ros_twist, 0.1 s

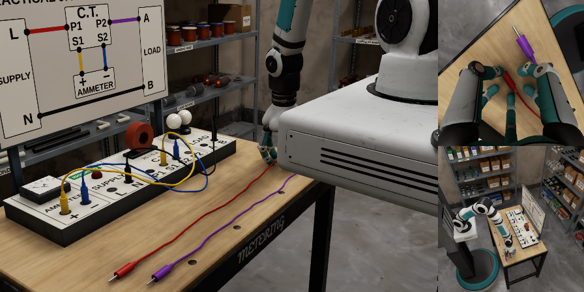R 436 -246 817, 1 -8 -100, -9 99 -8, 50, tips 0 -34 146, 31 -10 147, 20 27 146, -19 26 147, -31 -10 147. Base. Camera -137 677 1267, 61 -71 -36, -76 -65 -1

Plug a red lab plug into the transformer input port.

twist: {linear: {x: 0.000, y: 0.000, z: 0.000}, angular: {x: 0.00, y: 0.00, z: 0.00}}
gripper: {position: 0.046}
thumb: {thumb_x: 0.000, thumb_y: -0.010, thumb_z: -0.001}
index: {index_x: -0.025, index_y: 0.010, index_z: 0.000}
middle: {middle_x: -0.014, middle_y: -0.015, middle_z: 0.000}
ring: {ring_x: 0.016, ring_y: -0.022, ring_z: -0.001}
little: {little_x: 0.025, little_y: 0.010, little_z: 0.000}
cmd_vel: {linear: {x: 0.000, y: 0.000}, angular: {z: 0.00}}
